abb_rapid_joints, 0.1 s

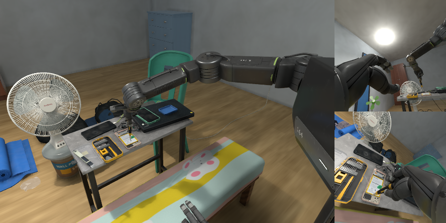R joints 86 29 -102 60 56 -81 101, 668 -291 120, 0 0 -100, 47 -88 0, 6, tips 12 30 104, 20 48 104, 5 49 104, -9 36 47, -18 35 42. L joints -7 43 -40 110 31 38 21, 399 81 110, 54 -82 -19, -42 -7 -90, 40, tips 13 -13 104, 20 -66 105, 5 -66 105, -9 -34 56, -18 -33 50. Torso joints 552. Camera 416 414 602, 11 -86 -50, -99 -12 0
T_ROB_R: MoveAbsJ [85.9,28.7,-101.8,59.9,56.3,-80.8,100.8], vmax, fine, tool0;
T_ROB_R: g_MoveTo 5.8;
T_ROB_R: Set_thumb [12.4,30.2,103.7];
T_ROB_R: Set_index [19.8,48.2,104.4];
T_ROB_R: Set_middle [5.0,48.9,104.3];
T_ROB_R: Set_ring [-8.8,36.3,47.0];
T_ROB_R: Set_little [-18.4,35.2,42.5];
T_ROB_L: MoveAbsJ [-7.0,43.2,-40.2,109.5,30.8,38.1,20.5], vmax, fine, tool0;
T_ROB_L: g_MoveTo 40.4;
T_ROB_L: Set_thumb [12.6,-12.9,104.5];
T_ROB_L: Set_index [20.0,-66.1,105.0];
T_ROB_L: Set_middle [5.0,-65.7,105.4];
T_ROB_L: Set_ring [-8.5,-33.6,55.6];
T_ROB_L: Set_little [-18.1,-33.0,50.0];
Set_torso [551.7];

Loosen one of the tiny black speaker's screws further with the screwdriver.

T_ROB_R: MoveAbsJ [85.4,25.5,-105.3,57.1,54.7,-81.4,101.8], vmax, fine, tool0;
T_ROB_R: g_MoveTo 0.0;
T_ROB_R: Set_thumb [14.4,46.5,97.5];
T_ROB_R: Set_index [17.8,38.6,100.5];
T_ROB_R: Set_middle [4.7,40.2,100.2];
T_ROB_R: Set_ring [-9.1,35.7,46.8];
T_ROB_R: Set_little [-18.1,35.2,42.4];
T_ROB_L: MoveAbsJ [-7.0,43.2,-40.2,109.4,30.8,38.2,20.6], vmax, fine, tool0;
T_ROB_L: g_MoveTo 40.3;
T_ROB_L: Set_thumb [12.7,-12.9,104.5];
T_ROB_L: Set_index [20.0,-66.4,105.5];
T_ROB_L: Set_middle [5.0,-65.8,105.5];
T_ROB_L: Set_ring [-8.6,-34.0,55.0];
T_ROB_L: Set_little [-17.9,-33.0,50.0];
